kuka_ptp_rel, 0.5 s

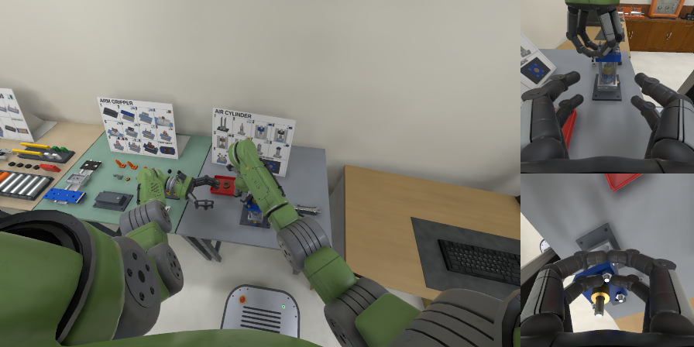R joints -38 15 48 36 137 124 -159, 491 120 148, 0 -1 -100, 90 -44 0, 0, tips 18 -7 131, 18 7 131, -18 11 131, -18 -13 131. L joints 39 18 37 14 134 -165 41, 461 259 160, 0 -97 -26, -100 0 0, 72, tips 18 44 147, 18 -44 147, -18 -43 147, -18 44 146. Torso joints 826. Base. Camera 106 13 843, 58 8 -81, 14 -99 0

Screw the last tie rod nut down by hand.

R: PTP_REL {A1 0.56, A2 0.63, A3 -2.36, A4 2.58, A5 -0.35, A6 0.77, A7 16.41}
R: SET_thumb({thumb_x 0.0, thumb_y 2.3, thumb_z -3.6})
R: SET_index({index_x 0.0, index_y -6.3, index_z -5.0})
R: SET_middle({middle_x 0.0, middle_y -10.7, middle_z -5.0})
R: SET_ring({ring_x 0.0, ring_y 11.2, ring_z -5.5})
L: PTP_REL {A1 -0.01, A2 0.06, A3 -0.09, A4 0.02, A5 -0.02, A6 0.03, A7 -0.02}
L: GRIP(71.9)
